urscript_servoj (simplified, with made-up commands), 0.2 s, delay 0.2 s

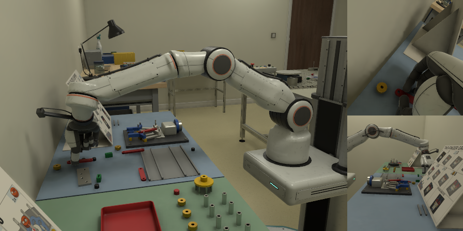R joints 0 52 54 -64 87 80, 819 -130 835, 12 0 -99, -2 -100 0, 0, tips 24 50 155, 26 81 157, 9 62 98, -14 57 88, -30 57 79. Torso joints 387. Base. Camera 765 870 1264, -28 -92 -28, -96 29 -2
servoj([-0.0053, 0.8989, 0.9449, -1.1215, 1.5105, 1.3996])
rq_move(254)
set_thumb([0.024, 0.050, 0.155])
set_index([0.026, 0.081, 0.157])
set_middle([0.009, 0.062, 0.098])
set_ring([-0.014, 0.057, 0.088])
set_little([-0.030, 0.057, 0.079])
set_torso([0.387])
set_base([0.000, 0.000, 0.0000])

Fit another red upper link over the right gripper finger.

servoj([-0.0039, 0.8929, 0.9505, -1.1213, 1.5111, 1.3976])
set_thumb([0.025, 0.059, 0.150])
set_index([0.028, 0.072, 0.152])
set_middle([0.009, 0.062, 0.092])
set_ring([-0.014, 0.058, 0.082])
set_little([-0.030, 0.058, 0.075])
